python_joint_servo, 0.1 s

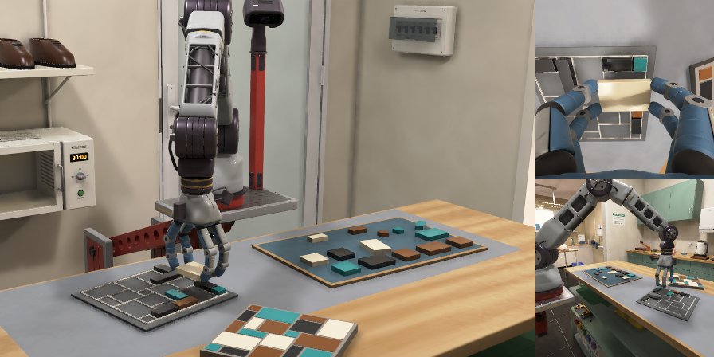R joints 36 40 89 0 51 -48, 784 -369 68, 0 0 -100, 98 20 0, 66, tips 18 -41 147, 18 41 146, -18 41 147, -18 -41 147. Torso joints 405. Camera 1945 -1087 570, -77 59 -23, 60 80 2
arm.servo_j([0.635, 0.700, 1.547, 0.001, 0.896, -0.835])
arm.gripper.move(0.066)
arm.move_thumb(0.018, -0.041, 0.147)
arm.move_index(0.018, 0.041, 0.146)
arm.move_middle(-0.018, 0.041, 0.147)
arm.move_ring(-0.018, -0.041, 0.147)
torso.move(0.405)

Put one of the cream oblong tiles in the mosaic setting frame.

arm.servo_j([0.638, 0.725, 1.552, 0.001, 0.867, -0.829])
arm.gripper.move(0.051)
arm.move_thumb(0.018, -0.030, 0.145)
arm.move_index(0.018, 0.024, 0.144)
arm.move_middle(-0.018, 0.025, 0.145)
arm.move_ring(-0.018, -0.024, 0.145)
